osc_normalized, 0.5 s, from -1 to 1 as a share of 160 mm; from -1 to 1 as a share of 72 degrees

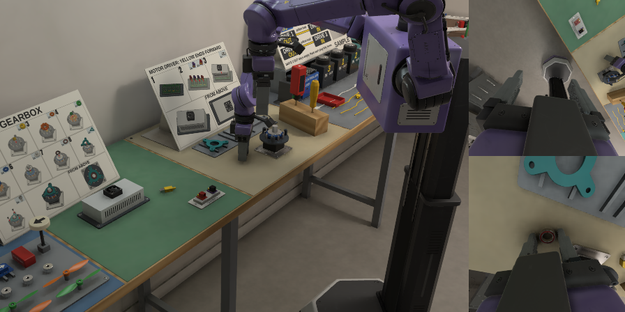R 489 -146 13, 0 0 -100, -19 -98 0, 44. L 480 251 374, 0 0 -100, 0 -100 0, 94. Base. Camera 607 1484 895, -5 -88 -48, -100 4 2

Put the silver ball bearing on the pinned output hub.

[0.003, 0.006, 0.090, 0.000, 0.000, 0.000, 1.00, 0.000, 0.000, 0.000, 0.000, 0.000, 0.000, -1.00, 0.000, 0.000, 0.000]
